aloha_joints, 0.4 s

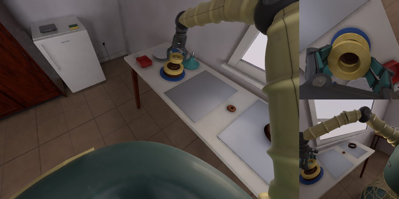R joints 120 -12 38 60 -29 -66 32, 861 208 138, 0 -1 -100, -20 98 0, 98. Torso joints 580. Camera 117 35 602, 55 28 -79, 46 -89 0
[2.097, -0.218, 0.656, 1.048, -0.507, -1.157, 0.551, 0.87, 0.580]

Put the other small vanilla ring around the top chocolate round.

[2.078, -0.233, 0.650, 1.034, -0.507, -1.142, 0.555, 0.79, 0.580]
